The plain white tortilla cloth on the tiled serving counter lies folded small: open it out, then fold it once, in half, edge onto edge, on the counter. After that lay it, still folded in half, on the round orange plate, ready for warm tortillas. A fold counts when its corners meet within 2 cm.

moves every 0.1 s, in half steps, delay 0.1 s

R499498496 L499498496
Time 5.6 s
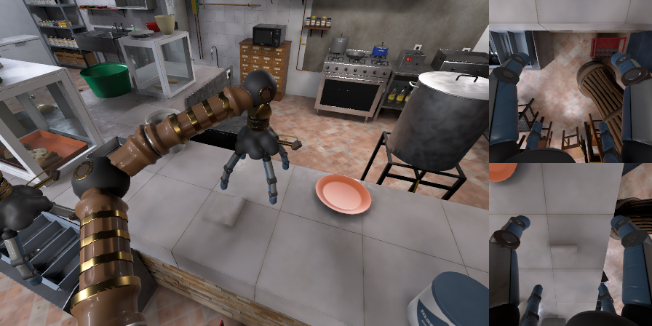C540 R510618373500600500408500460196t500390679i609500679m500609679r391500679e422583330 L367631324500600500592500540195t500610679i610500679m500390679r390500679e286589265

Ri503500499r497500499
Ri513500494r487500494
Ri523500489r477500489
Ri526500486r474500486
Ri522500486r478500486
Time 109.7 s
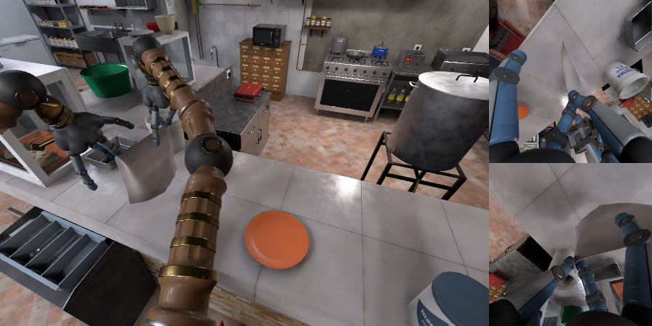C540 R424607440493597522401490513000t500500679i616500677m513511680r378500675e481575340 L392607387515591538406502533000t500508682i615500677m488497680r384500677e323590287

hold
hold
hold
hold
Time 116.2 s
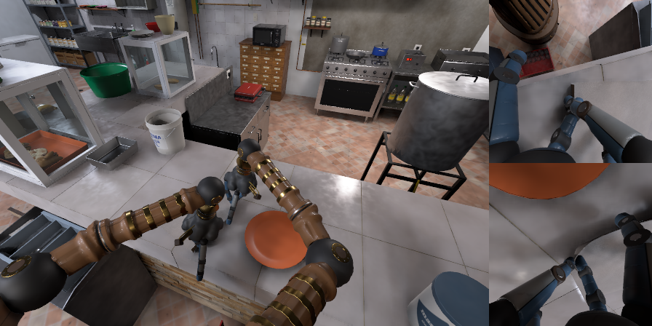C540 R490682402480598504404479519000t500501679i616500677m515508679r378500675e551629306 L458682349474597496405474482000t500494676i615500677m485509673r384500677e391615290

Rt500494501i511500495m485497495r486500491 Lt500511503i512500494m508493503r488500494
Rt500473502i518500490m485521502r479500485 Lt500525503i524500486m509470506r483500491
Rt500464501i522500487m486526501r481500486 Lt500539503i520500488m510458506r478500487
Rt500466499i519500487m487529502r490500492 Lt500540503i516500489m514453506r484500489
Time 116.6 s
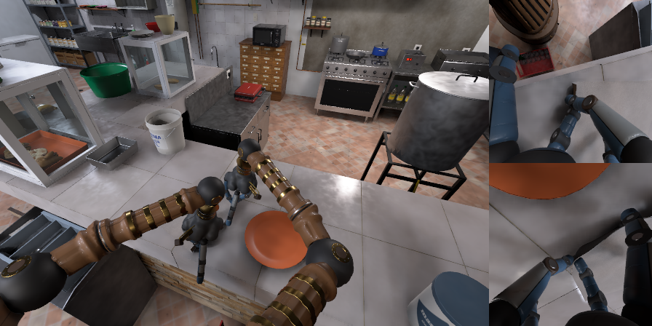C540 R490682402480598504404479519021t500480680i632500668m503521679r362500664e551629306 L458682349474597496405474482000t500512677i634500667m488498675r368500669e391615290

Rt500482499i514500489m496516500r494500495 Lt500525501i511500491m512467503r489500491
Rt500495499m498506500r494500495 Lm506485501r494500495
Rm500501500 Lt500501500i505500495m502495500r492500493
Lr493500493
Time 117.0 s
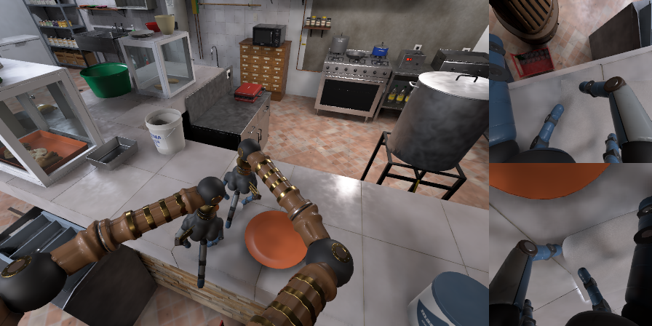C540 R490682402480598504404479519054t500463679i645500658m499536679r355500659e551629306 L458682349474597496405474482052t500537678i644500659m500465678r360500663e391615290

hold
Lr497500498
Lr495500496
hold
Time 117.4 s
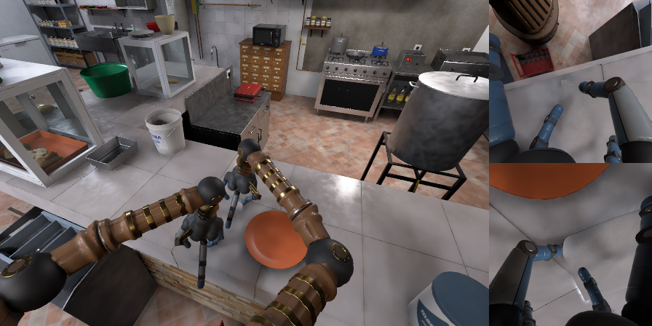C540 R490682402480598504404479519053t500464679i646500657m500536679r354500658e551629307 L458682349474597496405474482053t500536679i646500657m500464678r357500660e391615290

R501492496 L501494493r499500499
R508480489 L510482487
R514466486499502499500 L513468484500504497500r499500499
R510454487497504494500 L510454487499512493500
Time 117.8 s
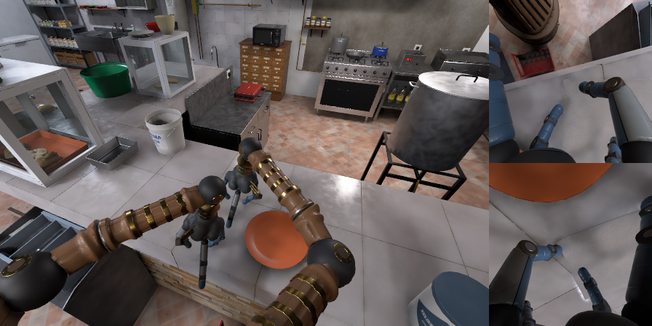C540 R492679401480598504404480520053t500464679i646500657m500536679r354500658e552627306 L460679348475597496405475483053t500536679i646500657m500464678r356500659e391614290

R500446494497508492500e493456521 L497446494497518489500
R487440504496510487500 L486440503497524486500
R473442513496512487500 L469444512497528483500
R456456522496512487500 L449458523497530483500
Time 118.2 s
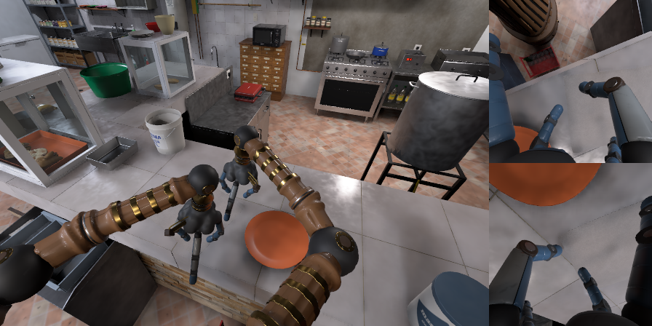C540 R491668401487599502404487526053t500464679i646500657m500536679r354500658e551620309 L460668348483599498401483498053t500536679i646500657m500464678r356500659e385610292

R447470529497512489500 L434472530498532487500m500501500e431476511
R442478533497512492500 L425478533498532490500
R442480533499510493500 L424480535498530490500
R440480533500510492500e433474549 L424482535497528489500
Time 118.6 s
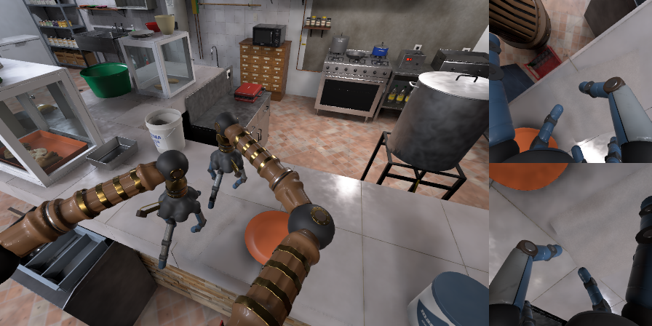C540 R480662409495600500407495535053t500464679i646500657m500536679r354500658e540612320 L445662356492600500403493523052t500536679i646500657m500464678r356500659e368606295

R444484529499510493500e433472546 L428482530498526490500
R455486523500508494500 L441486523500522492500
R469488514501506496500 L461490515500516494500
R487492504 L484494504
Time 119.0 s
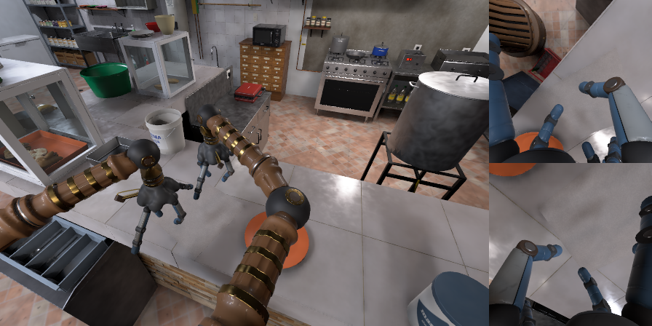C540 R469659415500600499409500542053t500464679i646500657m500536679r354500658e527606329 L431659363500600500409500541052t500536679i646500657m500465678r356500659e354606295

hold
R501498496 L501498496
hold
hold
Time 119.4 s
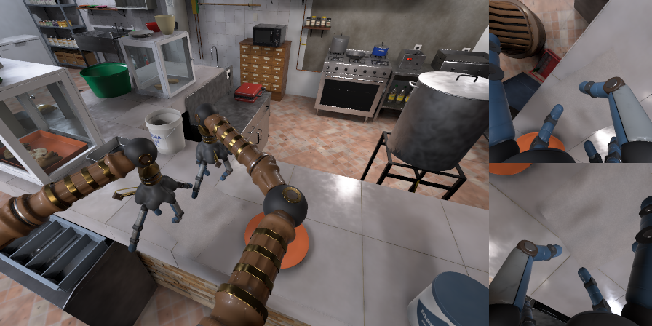C540 R468659416500600499409501542053t500464679i646500657m500536679r354500658e525606330 L430659364500600500410500543052t500536679i646500657m500465678r356500659e353605295

hold
R497498497 L497498497
L497498497
R500496497
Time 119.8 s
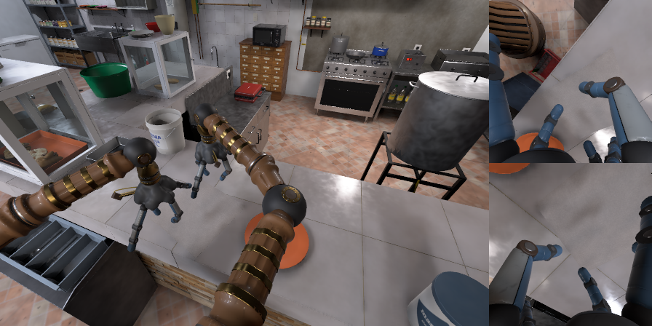C540 R467659416501600500409501542053t500464679i646500657m500536679r354500658e525606330 L429659364500600499409500543052t500536679i646500657m500465678r356500659e353605295

hold
hold
R499518496 L499518499
R499540496500502500500 L497540500500502500500
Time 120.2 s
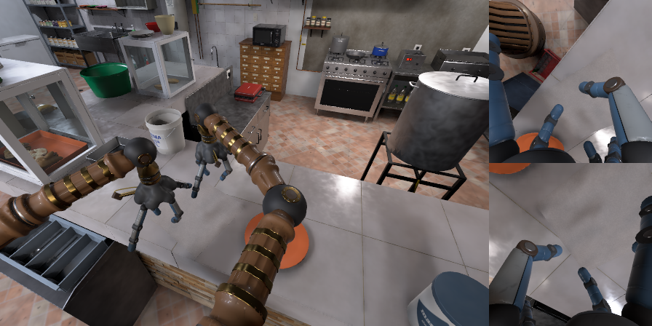C540 R468660416500600500409501542053t500464679i646500657m500536679r354500658e525607330 L430660364500600500410500543052t500536679i646500657m500465678r356500659e353606295

R500560497 L497560503
R500570497500504500500e494536500 L499570504500502500500
R501562496 L500564503
R500548494 L499550501503502500500
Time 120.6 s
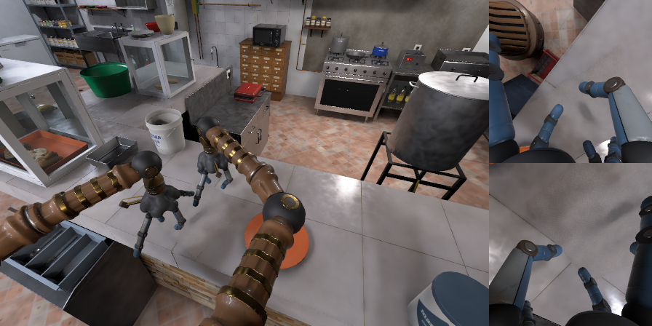C540 R468675416501600499410501544053t500464679i646500657m500536679r354500658e525614329 L430675366500600499410500544052t500536679i646500657m500465678r356500659e354613294

R499534496 L497534497
R499524496 L499526496
R499520496 L499522496
R499522496 L499522496
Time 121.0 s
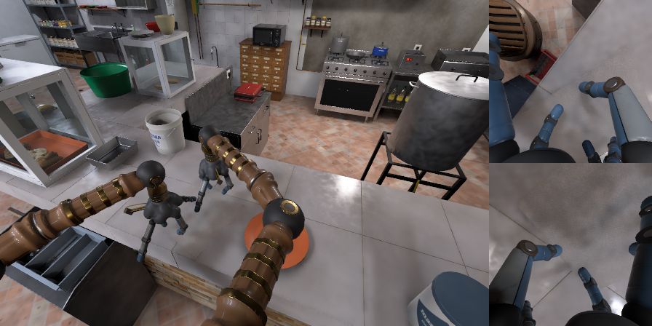C540 R468681416500600499410501544053t500464679i646500657m500536679r354500658e525618329 L429681366500600500411500545052t500536679i646500657m500465678r356500659e353616294

R499524496 L499522499
R500522497 L499522499
R500510497 L499512496
hold
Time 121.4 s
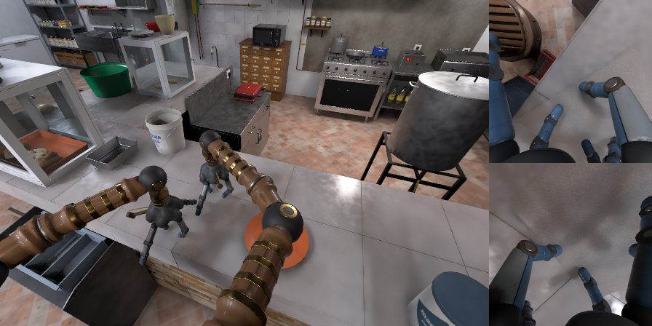C540 R468686416500600499410501544052t500464679i646500657m500536678r354500658e525621328 L429686366500600500411500545051t500536678i646500657m500465678r356500659e354619294

L499502496t500498500i499500501m500502500r499500499
L499502496t500495499i497500503m501506498r502500501
Rm500500501 Lt500494498i493500506m501508497r507500506
Li492500506r509500507
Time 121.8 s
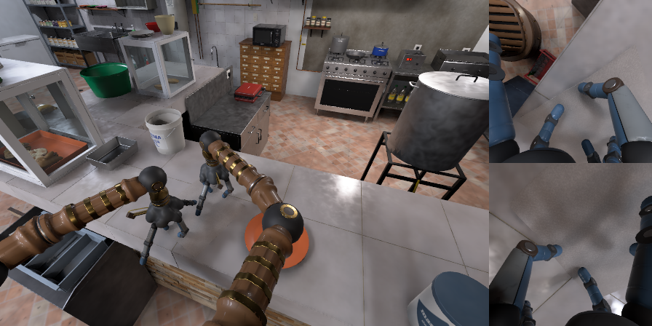C540 R468686416500600499410500544052t500464679i646500657m500536678r354500658e525621328 L429686366500600500411499545043t500532677i643500660m500469677r360500663e353619294

Lt500499500i492500506m500502500
Lt500501501i492500506m500499501
R500500497m500501501 L500490497t500507502i507500495m500492503r490500492
L501484499t500508503r489500491
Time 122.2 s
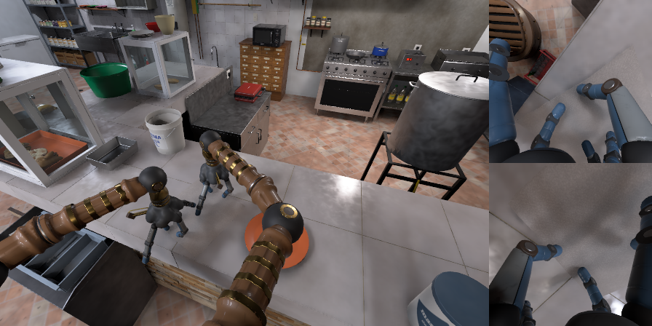C540 R468686416500600499410500544052t500464679i646500657m500535679r354500658e525621328 L429686366499600500411499545040t500531677i635500666m500471676r366500667e353619294

R499502496 L501486501t500505502i510500492r490500491
L503496503t500501500
L501508501r496500496
Rm500502500 L500514497r495500496
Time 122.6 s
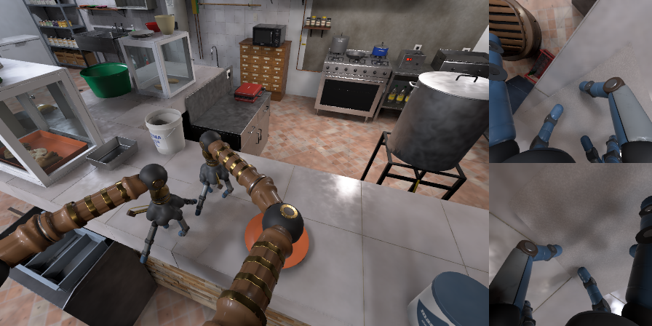C540 R468686416500600500410500544051t500464679i646500657m500535679r354500658e525621328 L430685367500600500411500545052t500537679i645500658m500465678r359500662e355618294

L499510496t500499500
Rm500503501 Lm500499501
hold
R500500497 Lm500498501
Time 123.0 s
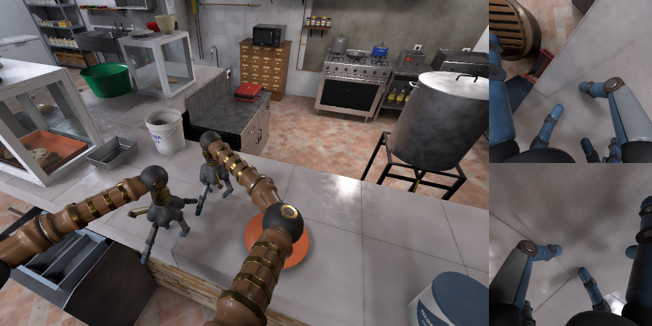C540 R468686416500600500410500544052t500464679i646500657m500536679r354500658e525621328 L430686367500600500411500545051t500536679i646500658m500465678r354500657e355619294

hold
Lm500498502
Rt500502500m500499501 Lt500498500m500500501
Rt500505500m500496500 Lt500495500m500503501
Lm500504501
Rt500505500m500495500 Lt500495500
Rt500505500m500496500 Lt500495500m500504501
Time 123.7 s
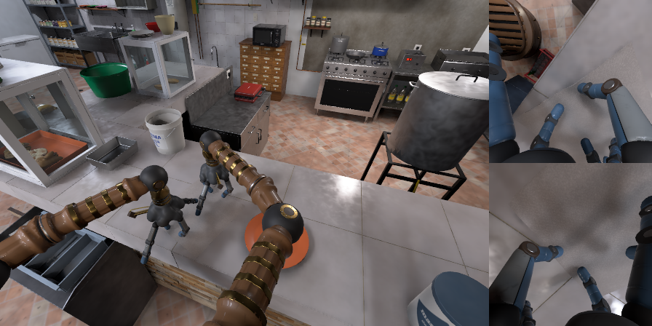C540 R468686416500600500410500544046t500468679i646500657m500533678r354500658e525621328 L430686367500600500411500545044t500532679i646500658m500468678r354500657e355619294

Lt500495500m500504501
Rt500505500m500496500 Lt500495500
Rt500505500 Lt500495500m500504500
Rt500505500m500496501 Lt500495500m500504501
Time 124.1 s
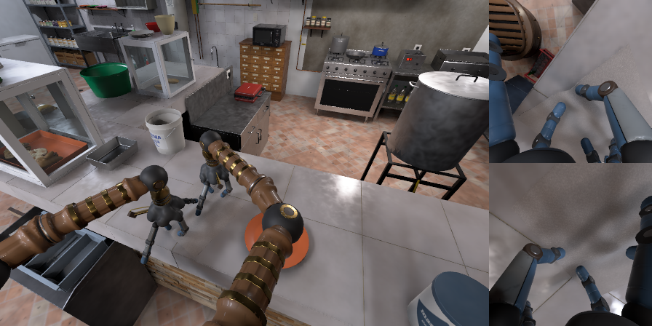C540 R468686416500600500410500544037t500473679i646500657m500529678r354500658e525621328 L430686367500600500411500545033t500526679i646500658m500473678r354500657e355619294

Rt500505500m500497501 Lt500495500m500504501
Rt500505500m500496501 Lt500495500m500504501
Rt500505500m500496500 Lt500495500m500504501
Rt500505500m500495500 Lt500495500m500504501
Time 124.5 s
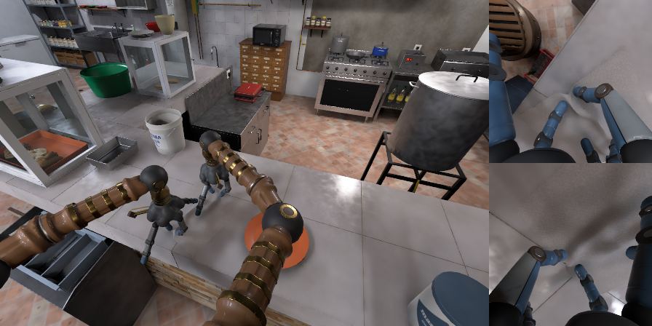C540 R468686416500600500410500544026t500479679i646500657m500524679r354500658e525621328 L430686367500600500411500545022t500520679i646500658m500479678r354500657e355619294

Rt500505500m500495500 Lt500495500m500504501
Rt500506500 Lt500495500m500504501
Rt500506500m499496501 Lt500494500m501504501
Rt500506499m499495500 Lt500494499m501505500
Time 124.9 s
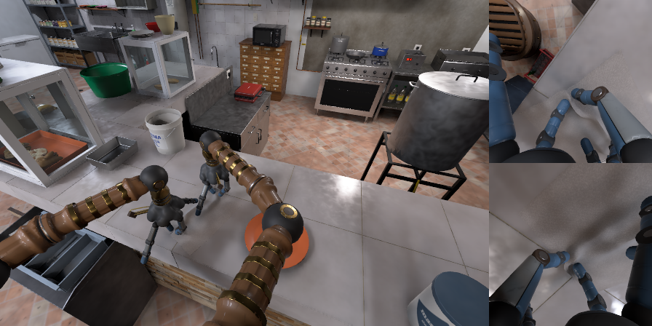C540 R468686416500600499410500544014t500486679i646500657m501519679r354500658e525621328 L430686367500600500411500545009t500514679i646500658m499485679r354500657e355618294

Rt500506499m499495500 Lt500494499m501505500
Rt500506499m499494499 Lt500493499m501505500
R500502497t500506500m499495500 Lm501505500
Rt500506500m499495500 Lt500497498m501502499
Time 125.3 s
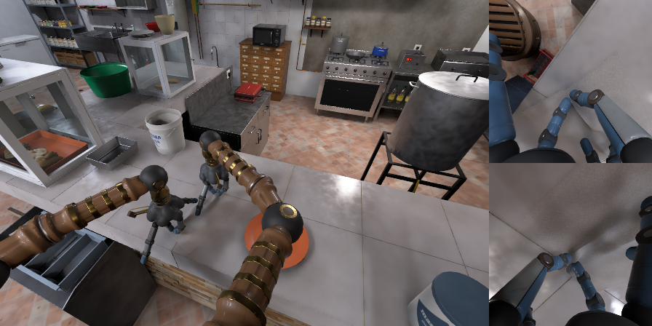C540 R468686416500600499410500544005t500490679i646500657m501515679r354500658e525621328 L430686367500600500411500545001t500510680i646500658m499490679r354500657e355618294

Rt500507500m498499499 Lt500491495i497500502m501510495r502500502
Rt500508495i498500502m498490495r501500501 Lt500486492i493500506m501517490r506500505
Rt500513492i494500505m498483491r505500504 Lt500483491i492500506m501520488r507500506
Rt500515489i492500506m498477487r509500508 Li492500506r508500506
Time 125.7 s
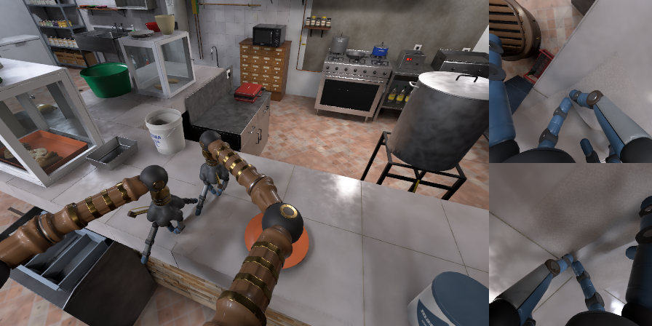C540 R468686416500600499410501544001t500494681i646500658m502515680r354500658e525621328 L430686367500600500411499545000t500510680i643500660m499490679r355500659e355618294

Ri492500506 Li492500506r508500506
Rt500516490i492500506r508500506 Li492500505r508500506
Ri492500505r508500506 Li492500505r508500505
Ri492500505r508500506 Li492500505r508500505
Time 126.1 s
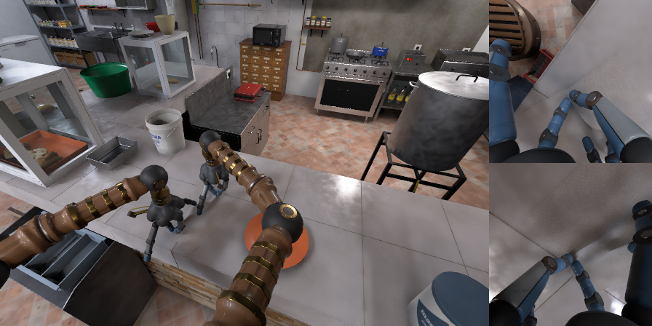C540 R468686416500600499410501544000t500493680i637500665m502512679r363500665e525621328 L430686367500600500411500545000t500510680i634500667m499490679r365500666e355618294

Ri492500505r508500505 Li492500505r508500505
Ri493500504r504500503 Li492500504r508500505
Ri493500504 Li492500504r508500505
Ri493500504r502500501 Li493500504r507500504
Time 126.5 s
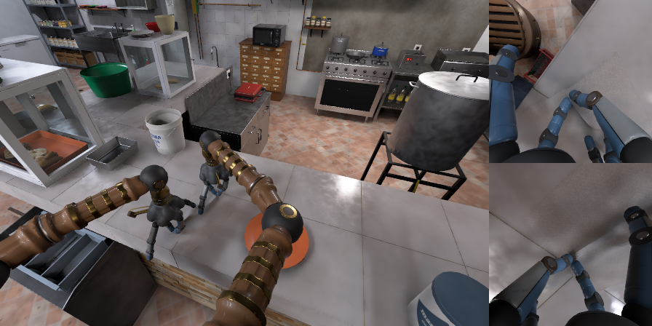C540 R468686416500600499410501544000t500493680i627500671m502512679r372500672e525621328 L430686367500600500411500545000t500510680i624500673m499490679r374500672e355618294

Ri494500503r500500499 Li495500503
Ri495500503 Li496500502
Ri495500503 Lr502500501
Ri495500503
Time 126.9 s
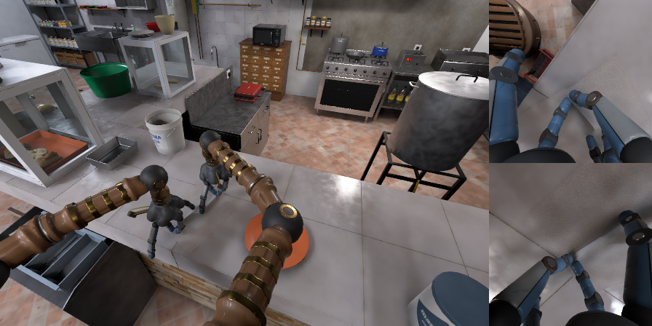C540 R468686416500600499410501544000t500493680i620500674m502512679r377500675e525621328 L430686367500600500411500545000t500510680i617500676m499490679r380500676e355618294

R499492499 L499496496
R497476497i498500501e493482507 L499480496
R496458499 L496460499r501500500
R492444500 L493446501
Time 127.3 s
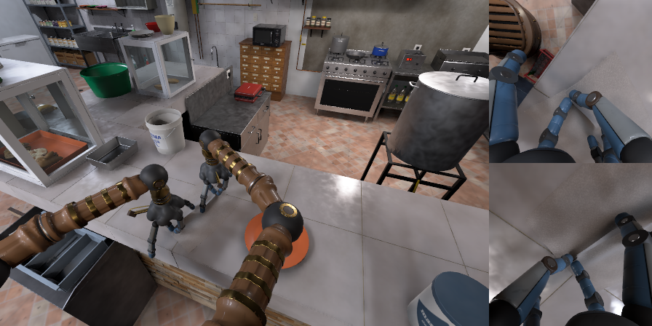C540 R468684416500600499410501544000t500493680i616500677m502512679r377500675e525620329 L430684367500600500411500545000t500510681i615500677m499490679r381500676e355617294

R484440502 L487440504r501500500
R483438506 L483438506r503500501
R479438513 L477438512
R470440519e455464523 L472440520
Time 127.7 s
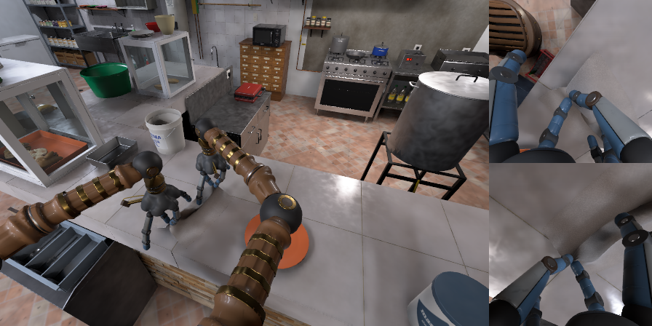C540 R466672417500600500410500544000t500493680i616500677m502512679r377500675e523613331 L428672369500600500411500545000t500509680i615500677m498490679r383500676e354610295

R462442524e445460527 L463444526e517472503
R456446530e434462530 L455448529e517492500
R451450533e424466532 L449450532e513472501
R449448534 L449448534500500500500
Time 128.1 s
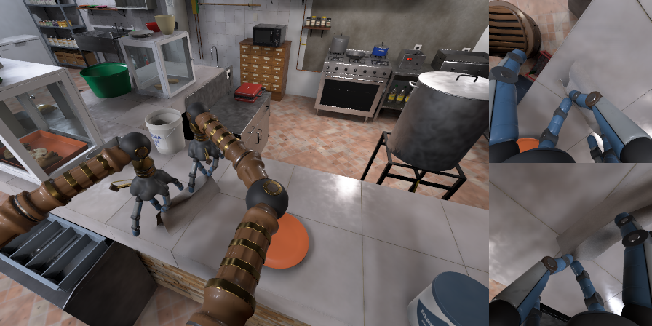C540 R458659424500600499410501544000t500493680i616500677m502512679r377500675e512605336 L420659375500600500411500545000t500509680i615500677m498490679r385500677e354605295

R455462529 L455462529
R463482523 L465486522
R489508503 L492508503
R524524479 L524522479
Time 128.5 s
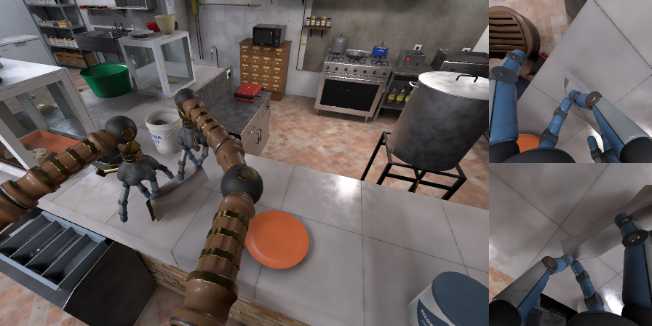C540 R448652431500600499410501544000t500493680i616500677m502512679r377500675e497598341 L410652383500600499411501545000t500509680i615500677m498490679r385500677e355598295

R549528461 L546528461
R553524454e566524478 L553526454
R549524456 L550526454
R546526459 L545528457
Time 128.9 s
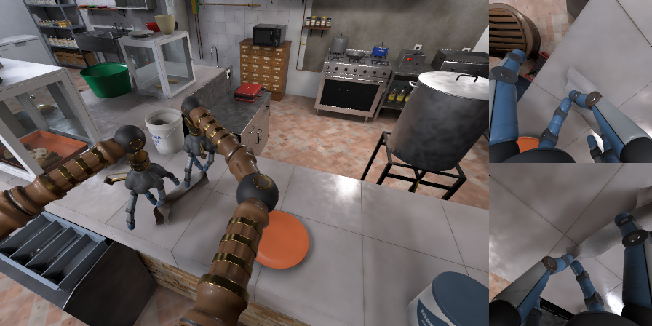C540 R456658425501600500410501544000t500493680i616500677m502512679r377500675e511603337 L419658377500600500411500545000t500509680i615500677m498490679r385500677e354603295

R543530459 L543530459
R545534460 L545534460
R546536461e545526474 L545536460
R546538461 L545538460
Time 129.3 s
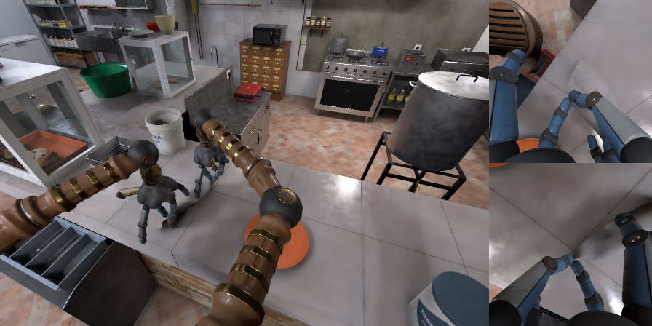C540 R467665416501600500410501544000t500494680i616500677m502512679r377500675e525610330 L429665368500600500411500545000t500509680i615500677m498490679r385500677e355608295

R542536463 L542536463
R535534467 L536534469
R529532473 L528534471
R524530476 L524530476
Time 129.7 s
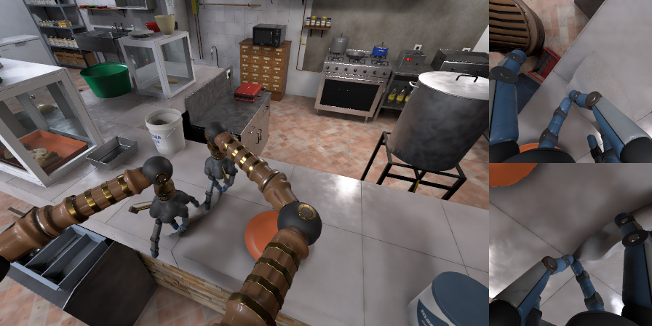C540 R477674409500600500410500545000t500495679i616500677m501513680r377500675e535616323 L439674361500600500411500545000t500509680i615500677m498490679r385500677e358613295

R524528479 L522528477
R524528479e515514484 L522528477
R522528477 L522528477
R521526479t500513492 L521526479
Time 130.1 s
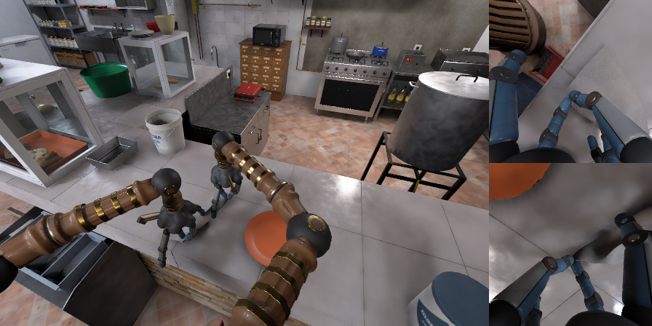C540 R483682404501600499410501544000t500496679i616500677m501513680r377500675e542621317 L445682356500600500411500545000t500509680i615500677m498490679r385500677e361618294

R515518484 L514520486
L504508493
L499500496
hold
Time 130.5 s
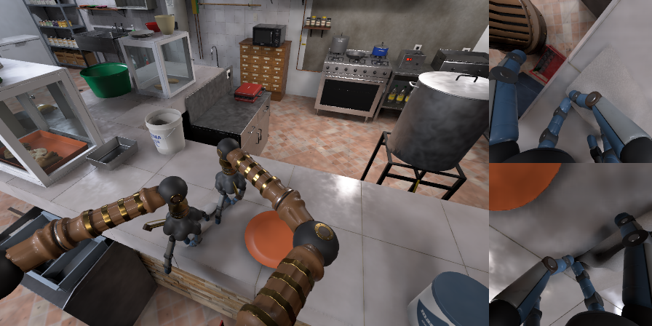C540 R486685402500600499410500544000t500496679i616500677m501514680r377500675e543623315 L448685353500600500411500545000t500509680i615500677m498490679r385500677e362619294

hold
hold
R501498496
R504498496 L501498496
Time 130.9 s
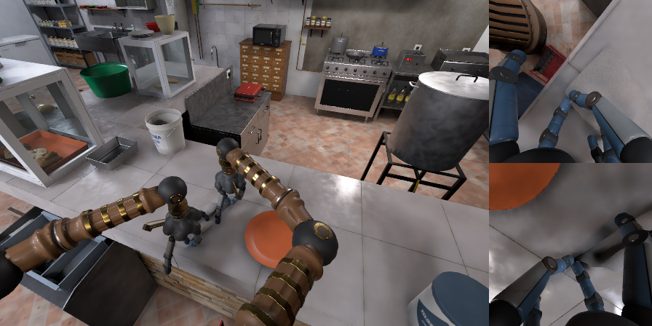C540 R486685402500600499410501544000t500496679i616500677m501514680r377500675e543623315 L448685353500600500411500545000t500509680i615500677m498490679r385500677e362619294

L503498497
hold
hold
L499498496
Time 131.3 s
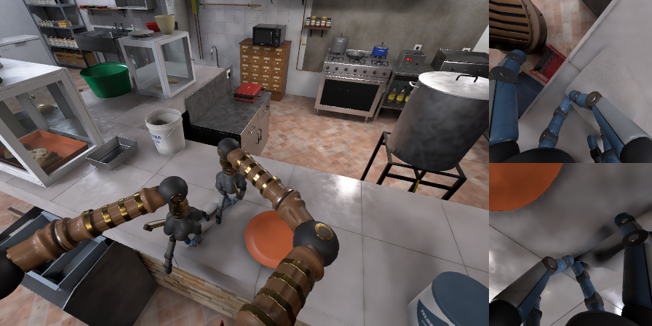C540 R486685402500600499410501544000t500496679i616500677m501514680r377500675e544623315 L449685353500600500411500545000t500509680i615500677m498490679r385500677e363619294

R500498497
R503496500 L496496493
R503494503 L494494492
L496496493
hold
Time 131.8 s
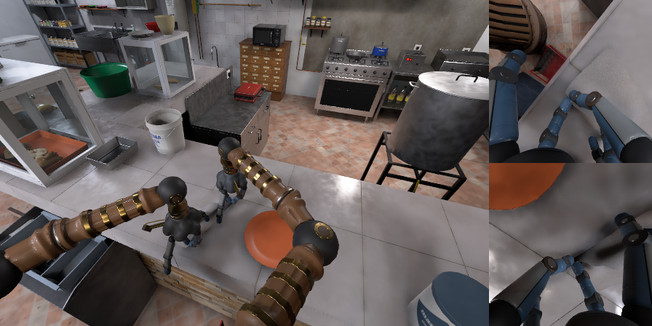C540 R487685403500600499410501544000t500496679i616500677m501514680r377500675e543622315 L448685353500600500411500545000t500509680i615500677m498490679r385500677e361619294

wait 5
R500498497
hold
R499496496 L497496497
R490486502 L490486502
R480474512 L480474509
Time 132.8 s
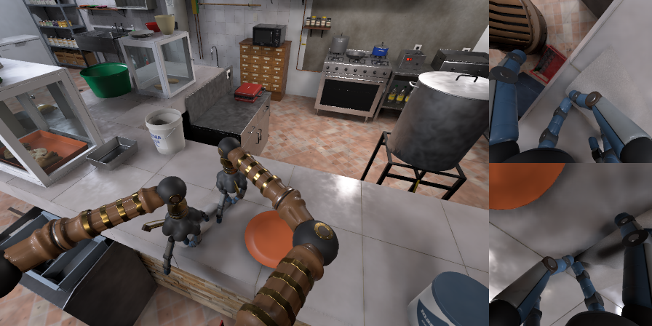C540 R487684403500600499410501544000t500496679i616500677m502514680r377500675e543623315 L448684353500600500411500545000t500509680i615500677m498490679r385500677e361619294

R472464517 L472466517
R468458522 L468460522
R466456523 L468456522
R465456522e462472530 L468456522
